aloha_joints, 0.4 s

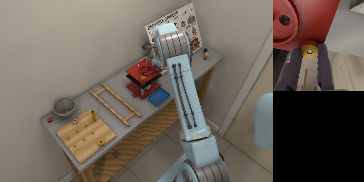R joints 25 48 -19 76 -3 69 89, 564 -351 950, 0 0 -100, 44 -90 -1, 25. Torso joints 523. Base. Camera 19 331 1705, 49 -46 -74, -69 -73 0
[0.429, 0.839, -0.326, 1.323, -0.050, 1.210, 1.548, 0.35, 0.523, 0.000, 0.000, 0.000]

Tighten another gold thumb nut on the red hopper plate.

[0.427, 0.838, -0.330, 1.327, -0.042, 1.199, 1.566, 0.56, 0.523, 0.000, 0.000, 0.000]
